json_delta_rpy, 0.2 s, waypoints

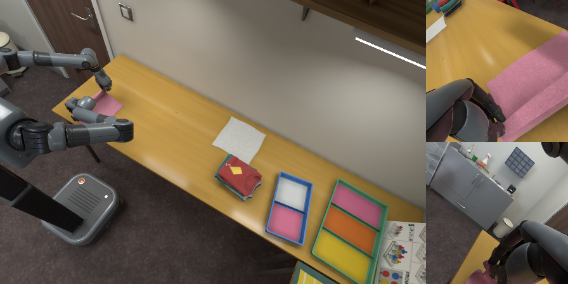R 373 86 903, 1 23 -97, 2 97 23, 0, tips 16 44 121, 24 58 125, 6 56 125, -13 50 121. L 599 81 903, 0 29 -96, 1 96 29, 0, tips 18 -44 121, 25 -59 125, 6 -58 124, -13 -52 121. Base. Camera -48 -911 2115, 48 16 -86, 48 -87 11

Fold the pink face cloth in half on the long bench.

{"right": {"position": {"x": -1.6, "y": -21.0, "z": -1.0}, "rotation": {"roll": 3.6, "pitch": 0.1, "yaw": 0.0}, "thumb": {"thumb_x": 5.7, "thumb_y": 28.1, "thumb_z": -15.6}, "index": {"index_x": -1.9, "index_y": -21.9, "index_z": -10.0}, "middle": {"middle_x": 0.0, "middle_y": -11.4, "middle_z": -5.3}, "ring": {"ring_x": -0.2, "ring_y": 0.0, "ring_z": -0.4}}, "left": {"position": {"x": -0.8, "y": -20.3, "z": 0.3}, "rotation": {"roll": 4.6, "pitch": -0.3, "yaw": -0.1}, "thumb": {"thumb_x": 4.1, "thumb_y": -28.2, "thumb_z": -16.3}, "index": {"index_x": -2.0, "index_y": 22.7, "index_z": -10.2}, "middle": {"middle_x": 0.0, "middle_y": 11.0, "middle_z": -5.2}, "ring": {"ring_x": -0.1, "ring_y": 0.2, "ring_z": 0.0}}}
